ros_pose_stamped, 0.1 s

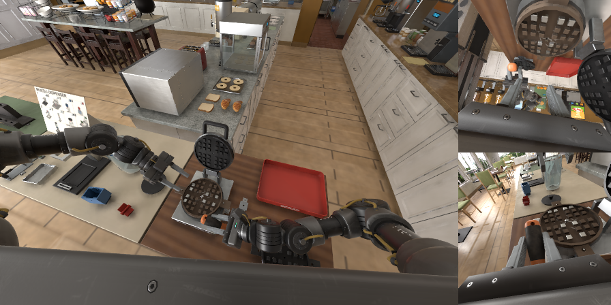R 273 72 1007, 23 87 -44, 97 -25 0, 33. L 392 199 1090, -23 -78 -58, 94 -33 7, 50. Base. Camera 126 4 1610, 62 4 -78, 6 -100 0
right_pose: {position: {x: 0.2728, y: 0.0717, z: 1.0071}, orientation: {x: -0.672, y: -0.518, z: -0.419, w: 0.324}}
right_gripper: {position: 0.0328}
left_pose: {position: {x: 0.3918, y: 0.1994, z: 1.0897}, orientation: {x: 0.734, y: 0.502, z: -0.353, w: 0.289}}
left_gripper: {position: 0.0500}
base: {forward: 0.0000, left: 0.0000, turn_left: 0.000}

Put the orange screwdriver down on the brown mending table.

right_pose: {position: {x: 0.2538, y: 0.0751, z: 0.9826}, orientation: {x: -0.683, y: -0.526, z: -0.400, w: 0.310}}
right_gripper: {position: 0.0005}
left_pose: {position: {x: 0.3972, y: 0.2105, z: 1.0770}, orientation: {x: 0.832, y: 0.342, z: -0.272, w: 0.341}}
